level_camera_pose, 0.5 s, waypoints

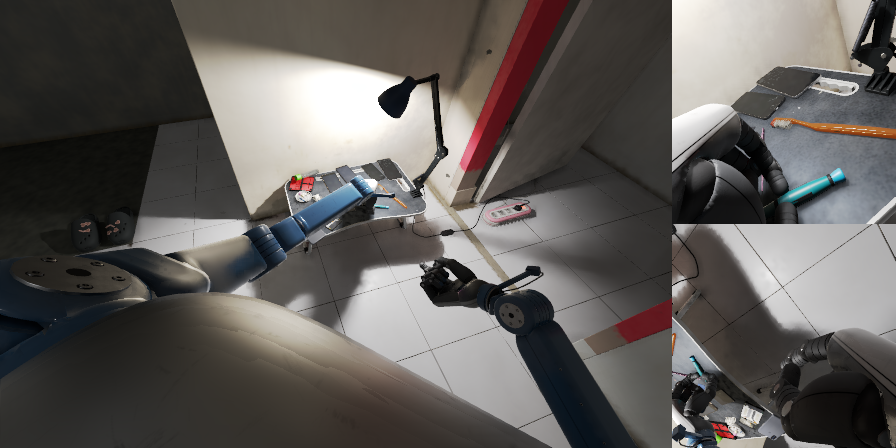R 262 656 441, -56 -3 83, -2 100 3, 0, tips 46 111 135, 41 156 173, 7 57 91, -14 54 83, -31 53 78. L 161 871 838, 20 98 7, -11 9 -99, 1, tips 24 -50 154, 26 -82 157, 9 -64 89, -14 -61 80, -32 -60 72. Camera 1116, 0 76 65, 100 0 0
R565664360444497583498600503000t500500500i500500500m500500500r500500500l500500500 L540718459520598507489509401001t500500500i500500500m500500500r500500500l500500500

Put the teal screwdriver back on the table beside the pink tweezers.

Rt500501500 L540718459520598507489509401005t500502500i499496500m500501507r500502505l501503503
